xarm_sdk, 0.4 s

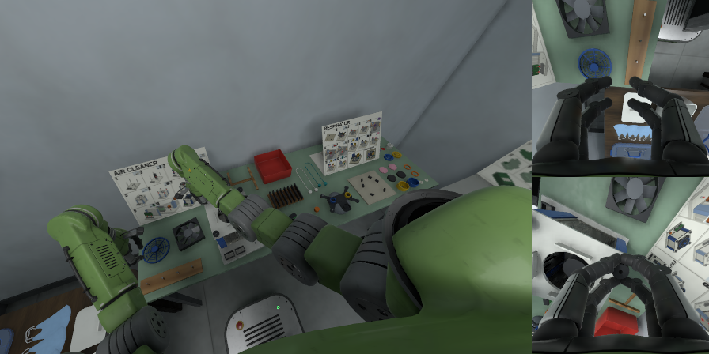R 592 76 196, -1 -1 -100, 85 53 -1, 0, tips 19 -4 147, 18 7 147, -18 6 146, -18 -5 146. L 442 340 211, 0 0 -100, -100 -7 0, 23, tips 19 20 147, 18 -20 146, -18 -20 146, -18 20 146. Base. Head -21 52. Camera 106 -23 888, 58 -22 -79, -35 -94 0
right.set_servo_cartesian([591.9, 76.4, 196.1, -179.3, 0.6, 122.2])
right.set_gripper_position(0)
right.move_thumb(18.7, -4.1, 146.5)
right.move_index(18.4, 6.9, 146.8)
right.move_middle(-18.4, 5.8, 146.2)
right.move_ring(-18.4, -5.4, 146.4)
left.set_servo_cartesian([442.5, 340.4, 211.5, 179.9, 0.0, -86.1])
left.set_gripper_position(156)
left.move_thumb(18.6, 19.6, 146.8)
left.move_index(18.4, -19.6, 146.4)
left.move_middle(-18.4, -19.8, 146.4)
left.move_ring(-18.4, 19.6, 146.3)
base.move(0.0, 0.0, 0.0)
head.move(-20.6, 51.6)

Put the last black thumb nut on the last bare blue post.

right.set_servo_cartesian([593.2, 76.2, 188.6, -179.9, 0.2, 121.7])
right.move_thumb(18.7, 5.1, 142.1)
right.move_index(18.4, -7.5, 140.1)
right.move_middle(-18.4, -7.5, 139.7)
right.move_ring(-18.4, 7.9, 139.9)
left.set_servo_cartesian([442.1, 339.5, 211.8, 180.0, 0.0, -86.1])
left.set_gripper_position(154)
left.move_thumb(18.6, 19.7, 146.0)
left.move_index(18.4, -19.7, 146.0)
left.move_middle(-18.4, -19.9, 146.4)
left.move_ring(-18.4, 19.7, 146.1)
